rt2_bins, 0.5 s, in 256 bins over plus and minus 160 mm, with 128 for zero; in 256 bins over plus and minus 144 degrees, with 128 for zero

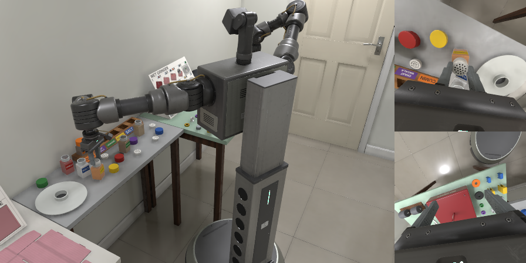R 370 -370 262, 0 0 -100, -31 95 0, 110. L 386 566 101, -1 0 -100, -56 83 0, 35. Base. Camera -905 927 996, 70 -51 -51, -59 -81 0

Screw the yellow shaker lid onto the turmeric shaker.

0 128 128 128 128 128 128 0 128 128 128 128 128 128 111 128 128 128
